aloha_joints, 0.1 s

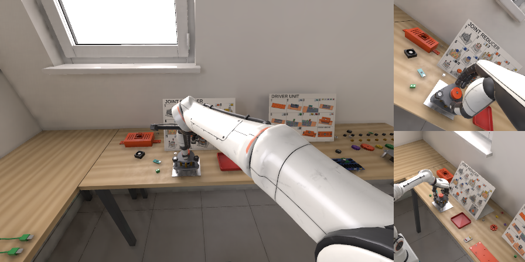R joints -24 -9 112 -34 51 21, 553 179 129, 0 1 -100, 100 0 0, 55, tips 22 28 176, 34 105 178, 9 105 177, -14 57 94, -31 56 85. Torso joints 280. Base. Camera 29 153 586, 83 -4 -56, -5 -100 0
[-0.411, -0.160, 1.962, -0.586, 0.888, 0.368, 0.40, 0.022, 0.028, 0.176, 0.034, 0.105, 0.178, 0.009, 0.105, 0.177, -0.014, 0.057, 0.094, -0.031, 0.056, 0.085, 0.280, 0.000, 0.000, 0.000]

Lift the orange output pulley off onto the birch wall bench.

[-0.412, -0.160, 1.976, -0.589, 0.872, 0.381, 0.40, 0.022, 0.029, 0.176, 0.034, 0.104, 0.178, 0.009, 0.105, 0.178, -0.014, 0.057, 0.094, -0.030, 0.056, 0.084, 0.280, 0.000, 0.000, 0.000]
